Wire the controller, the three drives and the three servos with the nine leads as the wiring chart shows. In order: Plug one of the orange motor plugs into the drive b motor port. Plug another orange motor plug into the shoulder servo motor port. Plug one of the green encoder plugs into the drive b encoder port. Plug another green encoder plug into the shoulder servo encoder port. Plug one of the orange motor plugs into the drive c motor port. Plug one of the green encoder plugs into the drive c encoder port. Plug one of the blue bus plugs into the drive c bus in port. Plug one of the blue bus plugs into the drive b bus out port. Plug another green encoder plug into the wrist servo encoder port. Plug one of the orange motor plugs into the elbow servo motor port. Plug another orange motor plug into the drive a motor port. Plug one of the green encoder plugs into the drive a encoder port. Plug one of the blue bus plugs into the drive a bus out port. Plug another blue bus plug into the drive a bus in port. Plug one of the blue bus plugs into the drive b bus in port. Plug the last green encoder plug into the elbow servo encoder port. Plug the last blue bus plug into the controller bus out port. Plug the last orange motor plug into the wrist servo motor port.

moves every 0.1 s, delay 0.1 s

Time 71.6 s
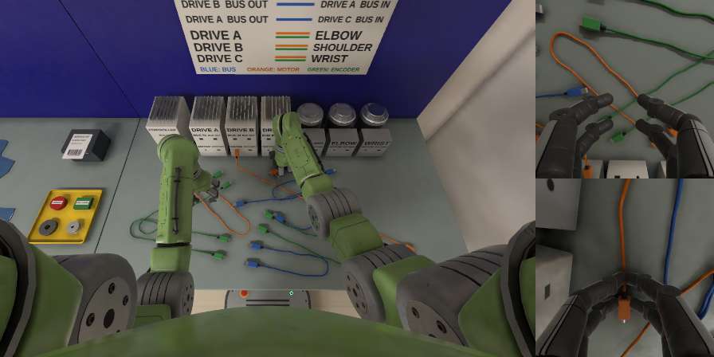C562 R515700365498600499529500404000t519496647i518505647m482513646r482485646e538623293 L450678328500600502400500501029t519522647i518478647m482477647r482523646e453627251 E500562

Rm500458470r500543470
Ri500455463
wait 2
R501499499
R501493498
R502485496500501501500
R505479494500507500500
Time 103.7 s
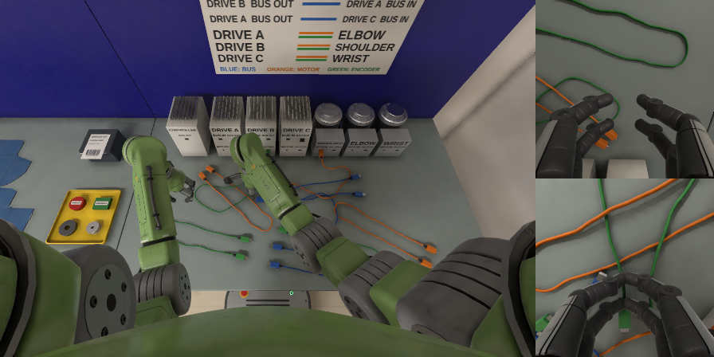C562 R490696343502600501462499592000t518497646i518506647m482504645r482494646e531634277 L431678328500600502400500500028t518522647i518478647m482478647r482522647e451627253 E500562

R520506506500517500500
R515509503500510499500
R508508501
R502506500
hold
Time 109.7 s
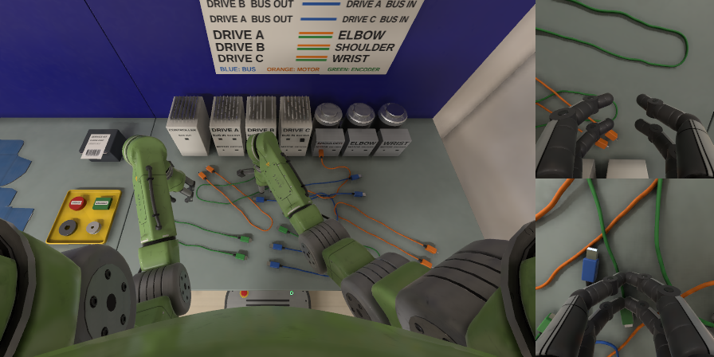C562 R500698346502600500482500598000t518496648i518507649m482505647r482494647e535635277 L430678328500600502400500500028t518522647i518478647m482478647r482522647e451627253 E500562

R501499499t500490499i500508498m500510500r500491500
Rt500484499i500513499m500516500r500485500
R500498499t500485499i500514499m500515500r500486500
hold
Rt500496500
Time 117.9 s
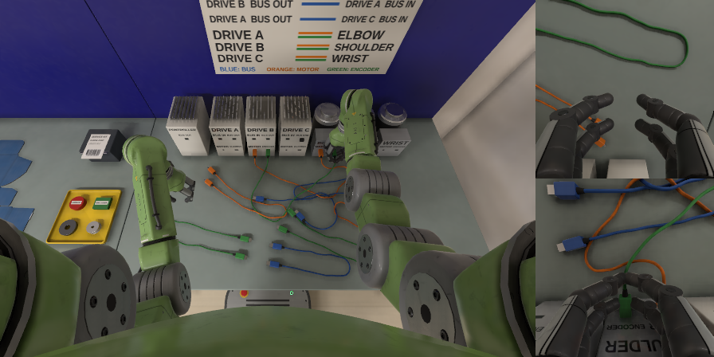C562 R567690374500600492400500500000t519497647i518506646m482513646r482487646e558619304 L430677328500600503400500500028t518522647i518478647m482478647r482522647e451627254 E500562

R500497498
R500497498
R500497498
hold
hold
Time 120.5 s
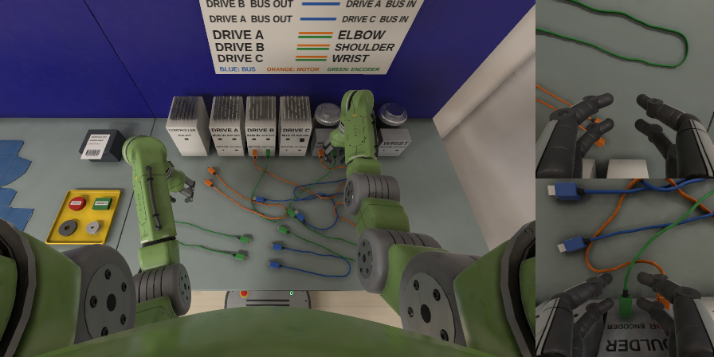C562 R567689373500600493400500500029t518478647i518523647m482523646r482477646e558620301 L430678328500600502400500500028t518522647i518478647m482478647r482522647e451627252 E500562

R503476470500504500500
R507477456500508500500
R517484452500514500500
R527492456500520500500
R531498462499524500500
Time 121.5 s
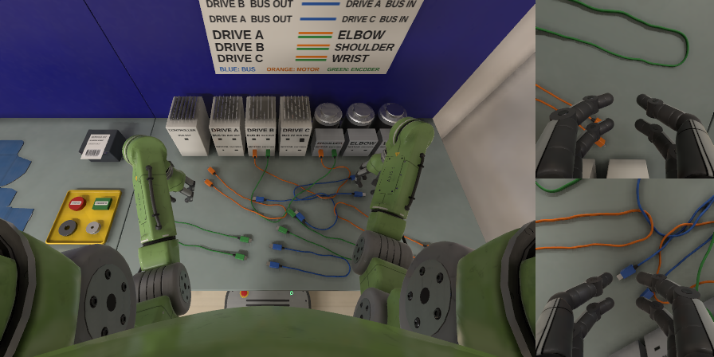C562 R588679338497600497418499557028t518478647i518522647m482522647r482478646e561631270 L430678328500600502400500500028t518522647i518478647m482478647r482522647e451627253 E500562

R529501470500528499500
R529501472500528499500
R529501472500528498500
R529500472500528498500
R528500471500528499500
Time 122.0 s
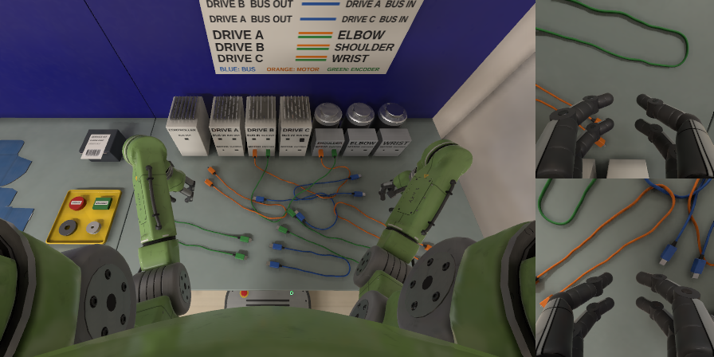C562 R606679322498600500464499593028t518478647i518522647m482522647r482478646e563634261 L430677328500600502400500500028t518522647i518478647m482478647r482522647e451627253 E500562

R528500471500528499500
R529500470499527498500
R530501469499527498500
R531501469499526498500
R533501468499525498500
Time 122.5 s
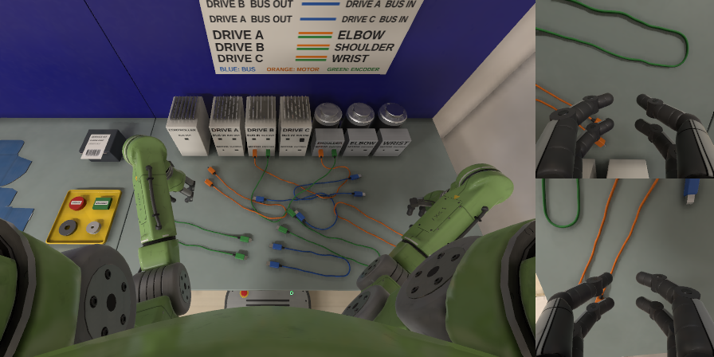C562 R622680306500600500515500599028t518478647i518522647m482522647r482478646e565636257 L430677328500600502400500500028t518522647i518478647m482478647r482522647e451627253 E500562

R535501466499524498500
R534503465499521499500
R526504473500515499500
R516503484500508499500
R507501492
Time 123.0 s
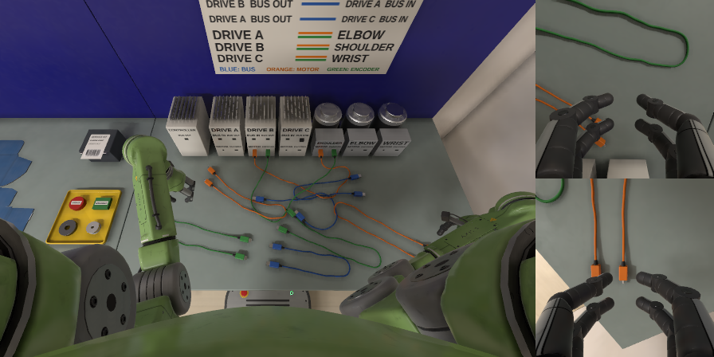C562 R638682290501600500550500587028t518478647i518522647m482522647r482478646e571636256 L430677328500600502400500500028t518522647i518478647m482478647r482522647e450627253 E500562

hold
hold
hold
hold
R499500499500501500500
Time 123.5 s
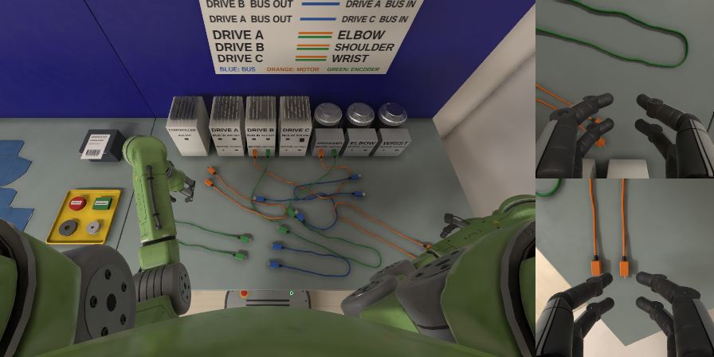C562 R640682289502600499551500586028t518478647i518522647m482522647r482478646e572636255 L430678328500600502400500500028t518522647i518478647m482478647r482522647e451627253 E500562

R497503501
R493509503
R488517506
R485523507
R486524506
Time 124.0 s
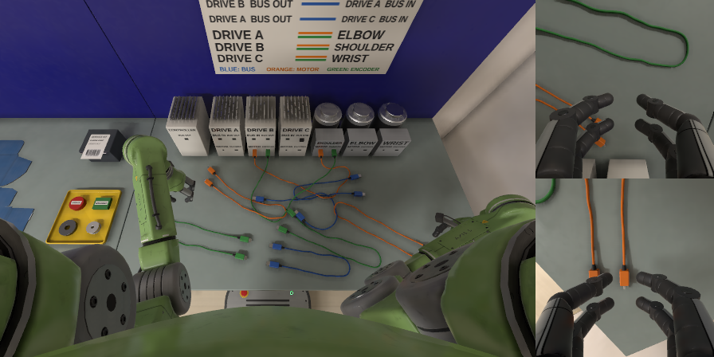C562 R636688291501600499552500586028t518478647i518522647m482522647r482478646e570638255 L430677328499600502400499500028t518522647i518478647m482478647r482522647e450627253 E500562

R491523504
R495520502
R498516500
R499512499
R500508499
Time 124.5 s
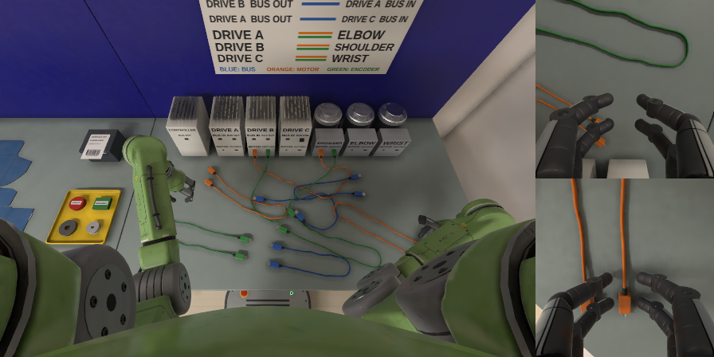C562 R633699293501600499552500586028t518478647i518522647m482522647r482478646e566641254 L430677328500600502400500500028t518522647i518478647m482478647r482522647e450627253 E500562

R500504499
R499502498500501499500
hold
R500503499500500500500
hold
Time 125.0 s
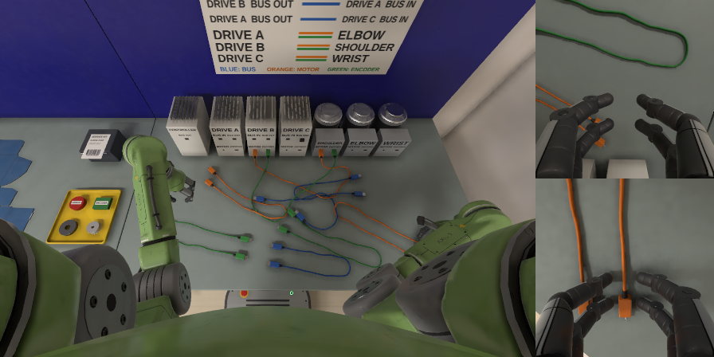C562 R633700293502600499552500585028t518478647i518522646m482522647r482478646e566641254 L430678328500600502400500500028t518522647i518478647m482478647r482522647e451627253 E500562

hold
Rt500505500i500496500m500495500r500505500
hold
Rm500495500r500505500
Rt500505500i500496500m500495500r500505500
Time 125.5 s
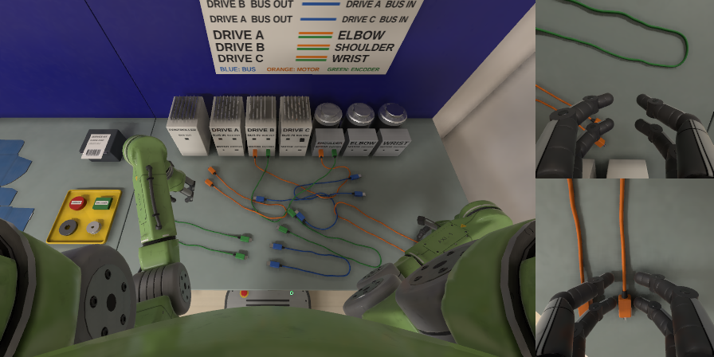C562 R633700293501600499552500585023t519480647i518519646m482519647r482481647e567641254 L430678328500600502400500500028t518522647i518478647m482478647r482522647e451627253 E500562

Rt500505500i500496500m500495500r500505500
Rt500505500i500496500m500495500r500505500
Rt500505500i500496500m500499500r500502500
Rt500505500i500496501r500500499
Rt500505500i500496501
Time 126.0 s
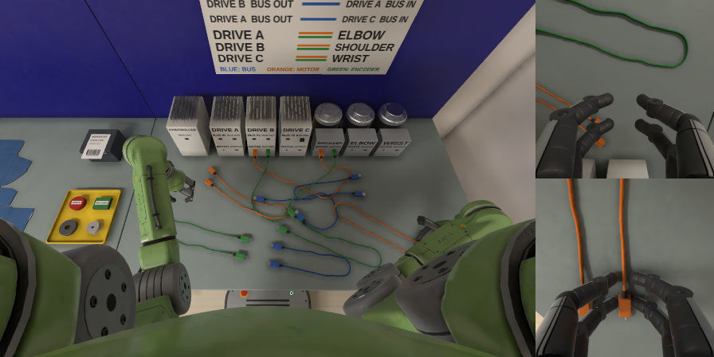C562 R634700293502600499552500585013t519486647i518514646m482515647r482485647e567641254 L430678328500600502400500500028t518522647i518478647m482478647r482522647e451627253 E500562

Rt500505500i500495500
Rt500505500i500495500
R499503498t500505500i500495500r500499500
Rt500505500i500495500
Rt500505500i500495500
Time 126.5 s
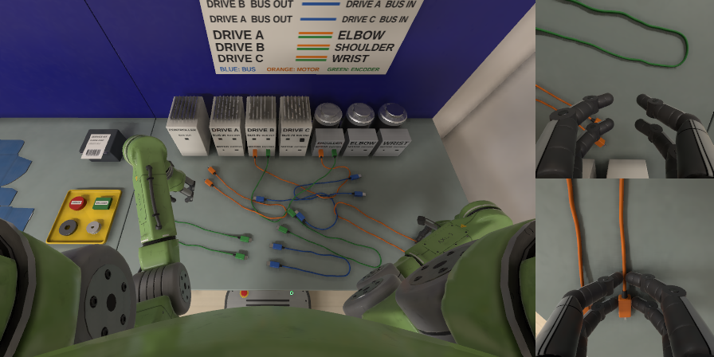C562 R634700293502600499552500585001t519492647i518509647m482516647r482483646e567641254 L430678328500600502400500500028t518522647i518478647m482478647r482522647e451627253 E500562

Rt500506499i500494499
Rt500507499i500493499
Rt500504498i500496498m500498499r500501500
Rt500516492i500479489m500480491r500518493
Rt500527483i500463475m500464479r500535481
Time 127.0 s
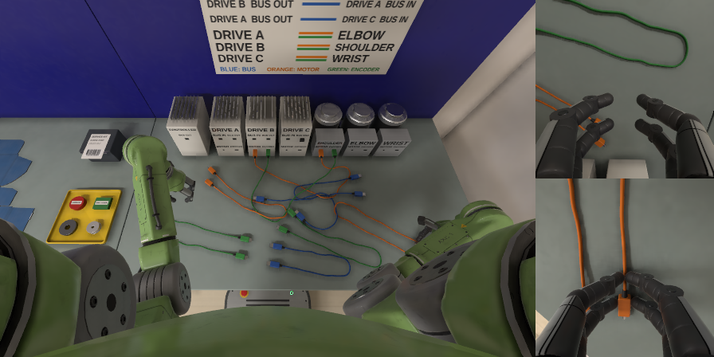C562 R634700293502600500552500585000t519493648i518509648m482515647r482483646e567641254 L430678328500600502400500500028t518522647i518478647m482478647r482522647e451627254 E500562

Rt500535476i500454463m500456469r500544470
Ri500456465r500542471
Rt500530478m500458470
Rt500530479r500542472
R499500499
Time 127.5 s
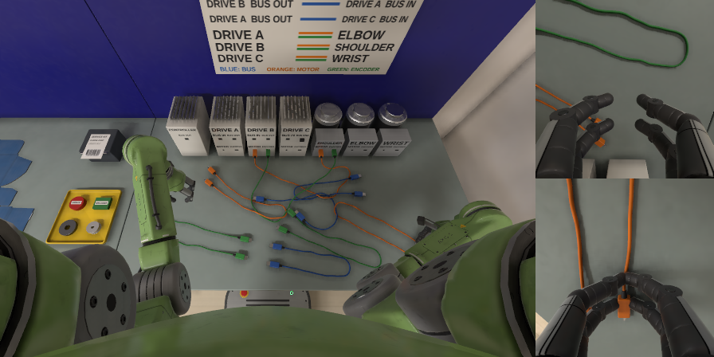C562 R633700293502600499552500585000t519497646i518505646m482512645r482486645e566641254 L430678328500600502400500500028t518522647i518478647m482478647r482522647e451627253 E500562

R499490500i500458466
R498476502
R492459510500497500500i500457466
R485448518500493500500
R482444523500489500500
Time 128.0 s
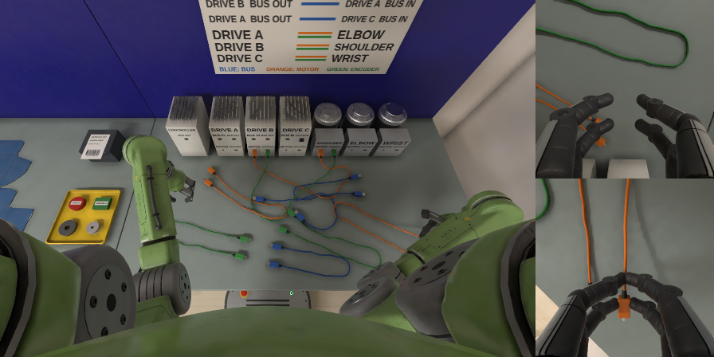C562 R631688296502600499549499587000t519497646i518506646m482512645r482486645e566640254 L430677328499600502400499500028t518522647i518478647m482478647r482522647e450627253 E500562

R480446525500486501500
R476451528500483501500
R473456529500481501500
R469461530499479501500
R465466531500478501500
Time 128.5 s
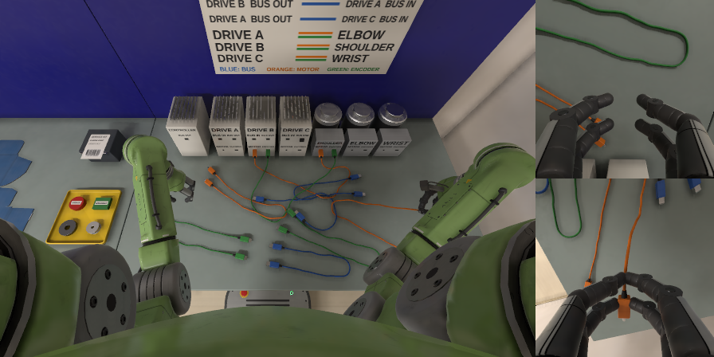C562 R618661311503600500521499598000t519497646i518506646m482512645r482486645e566629260 L430677328499600502400499500028t518522647i518478647m482478647r482522647e450627253 E500562

R463470531500478501500
R463473531500477501500
R462476531500477501500
R462477530500477501500
R460480527500476501500e492476510 Le500501500
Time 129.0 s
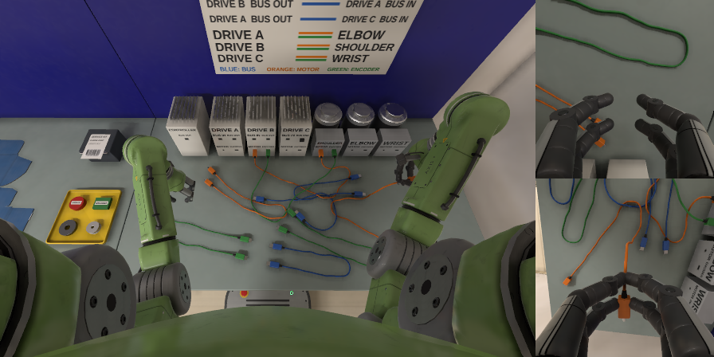C562 R598646329502600500479501598000t519497646i518506646m482512645r482486645e563614265 L430677328499600502400499500028t518522647i518478647m482478647r482522647e451627253 E500562

R457484525501476501500
R453489522501476501500
R451493518501476501500
R449496514500477501500
R448500512500477501500
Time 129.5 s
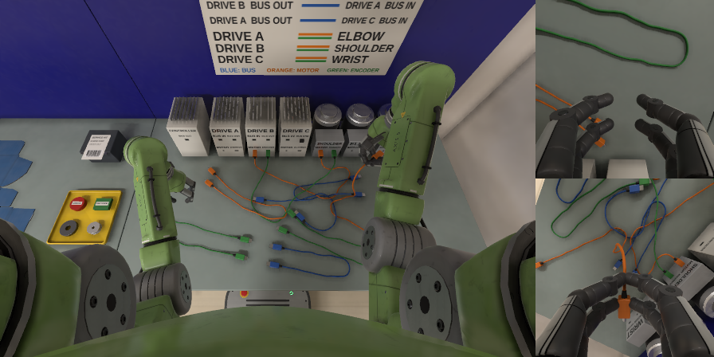C562 R573641341502600501438501578000t519497646i518506646m482512645r482486645e558606270 L430678328499600502400499500028t518522647i518478647m482478647r482522647e451628253 E500562

R448504511500477501500
R448507510500477501500
R449513509500477501500
R452521508501478501500
R456531506501479501500
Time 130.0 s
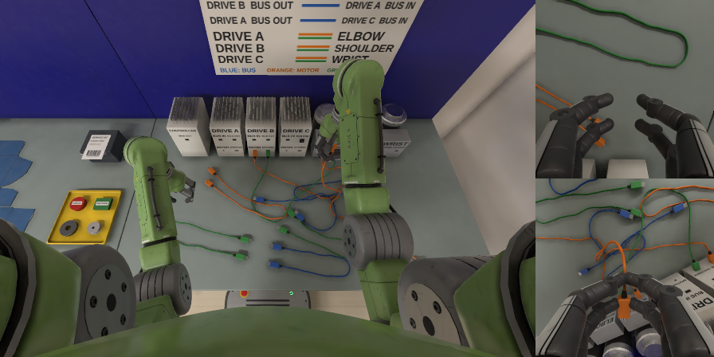C562 R548644347501600500412501548000t519497646i518506646m482512645r482486645e550608274 L430678328499600502400499500028t518522647i518478647m482478647r482522647e451628253 E500562

R460539504500480501500
R464545504500481502500e490524503
R469549507501482501500e491522504 Le500502501
R475552515501484501500
R482550523501487501500
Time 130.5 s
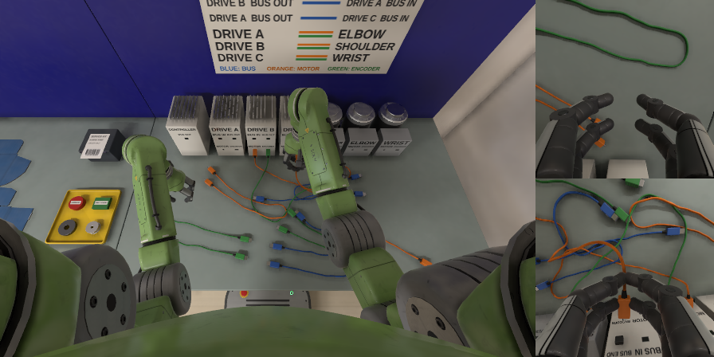C562 R526665350501600499401501512000t519497646i518506646m482512645r482486645e544618277 L430677328500600502400500500028t518522647i518478647m482478647r482522647e451627253 E500562

R490546530501493501500
R496540532502498501500
R500526525
R502514514
R503506505
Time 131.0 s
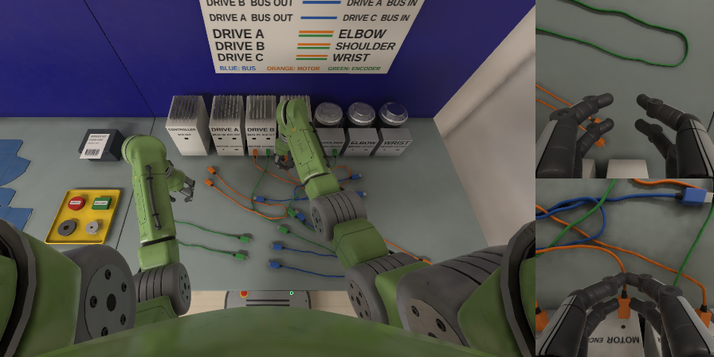C562 R520687364501600499400501499000t519497646i518506646m482512645r482486645e540621290 L430677328500600502400500500028t518522647i518478647m482478647r482522647e451627252 E500562

hold
R502499499501500501500
hold
hold
hold
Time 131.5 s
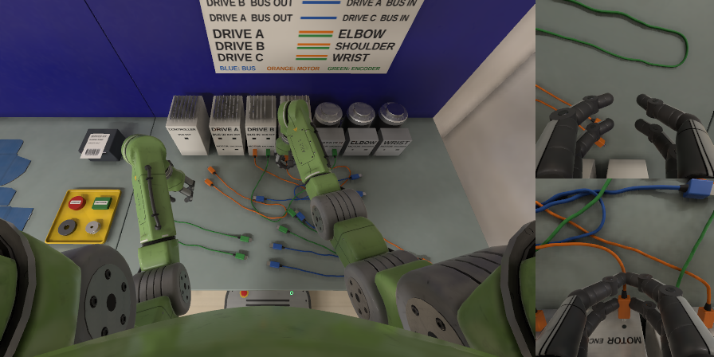C562 R520689366500600500400500499000t519497646i518506646m482512645r482486645e540622291 L430677328500600502400500500028t518522647i518478647m482478647r482522647e451627253 E500562

R501500500
R501501503
R500502506
R500503508
R501502507
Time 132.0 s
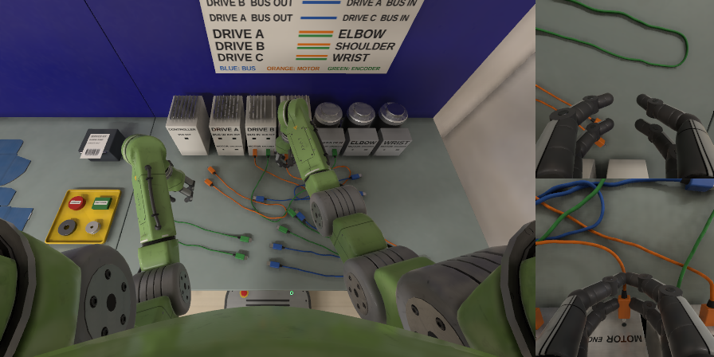C562 R520690368500600500400500499000t519497646i518506646m482512645r482486645e540621293 L430677328500600502400500500028t518522647i518478647m482478647r482522647e451627253 E500562

R501502505
R500501504
R500499503
R501496503
R501496504
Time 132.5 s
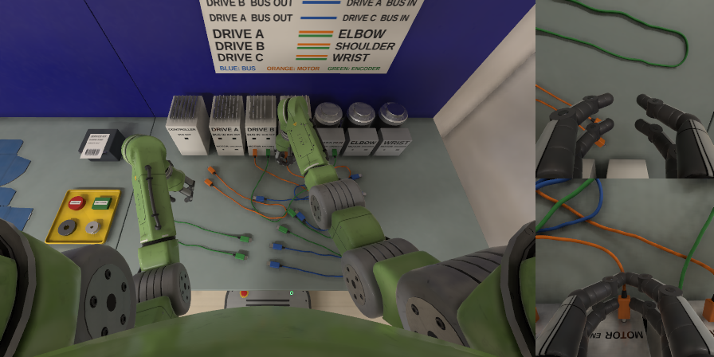C562 R520690371500600500400500500000t519497646i518506646m482512645r482486645e539620296 L430677328500600502400500500028t518522647i518478647m482478647r482522647e451627253 E500562

R501497505
R501498506
R500497507
R501497508
R501497508
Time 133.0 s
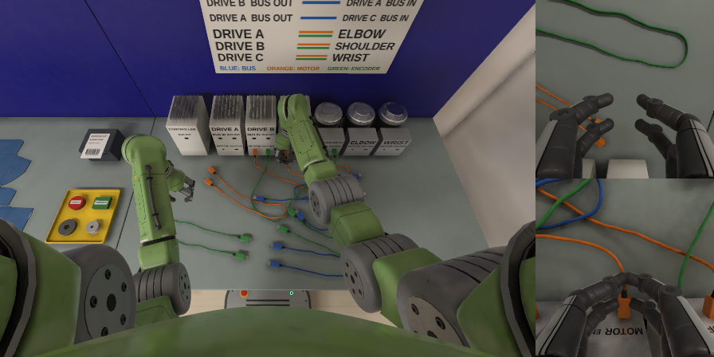C562 R520690373500600499400500500000t519497646i518506646m482512645r482486645e539618299 L430677328500600502400500500028t518522647i518478647m482478647r482522647e451627253 E500562

R501498508
R501498508
hold
hold
R500498504
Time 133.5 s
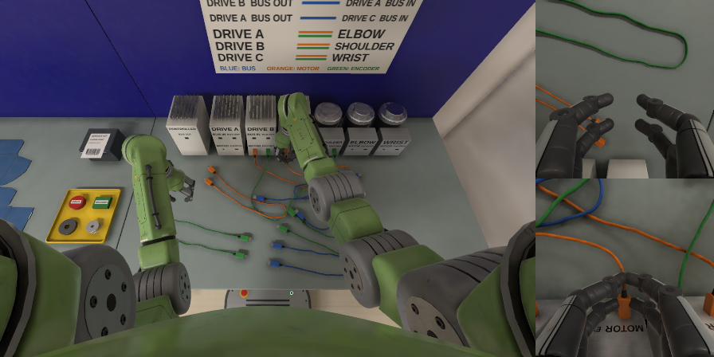C562 R520690375500600499400500500000t519497646i518506646m482512645r482486645e538618301 L430676329500600503400500500028t518522647i518478647m482478647r482522647e451627254 E500562

R500498500
R500498500
hold
hold
hold
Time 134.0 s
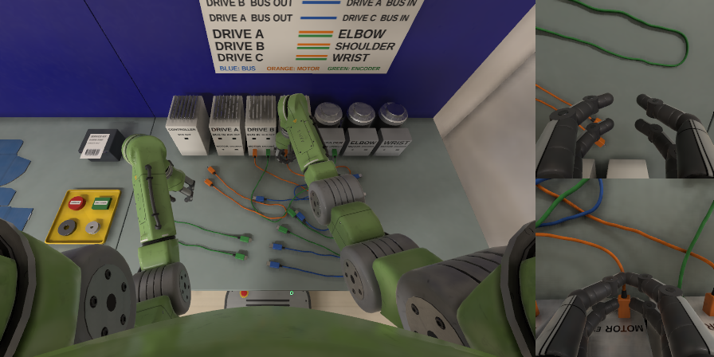C562 R520690373500600500400500500000t519497646i518506646m482512645r482486645e539618298 L430677328500600502400500500028t518522647i518478647m482478647r482522647e451627253 E500562

R500499499500500500500
hold
hold
hold
hold
hold
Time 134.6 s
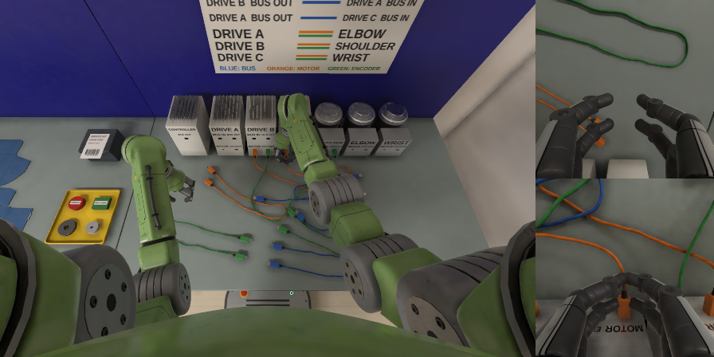C562 R520690373500600500400500500000t519497646i518506646m482512645r482486645e539618298 L430677328500600502400500500028t518522647i518478647m482478647r482522647e451627253 E500562

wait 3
Rt500525483i500462472m500463476r500537477
Rt500507493i500483488m500481490r500520490
Rt500487500i500508499m500503500r500499500
Rt500482501i500517500m500510501r500492501
Rt500481502i500517502m500512501r500492501
Rt500489501r500492501
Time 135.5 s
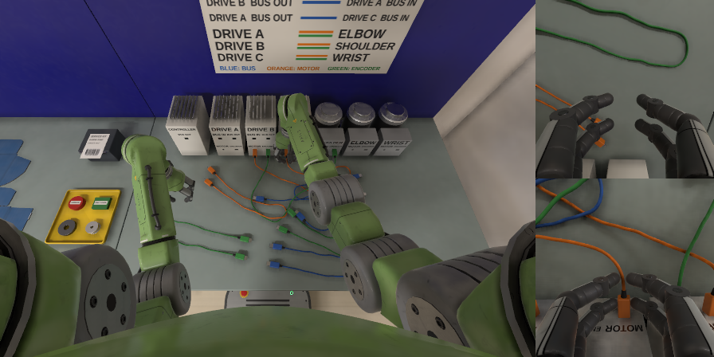C562 R520690373500600500400500500014t519483646i518514645m482517646r482482646e539618298 L430677328500600502400500500028t518522647i518478647m482478647r482522647e451627253 E500562

Rt500497500m500504500r500497500
hold
R501494496m500499500r500501500
R501485493
R502478481
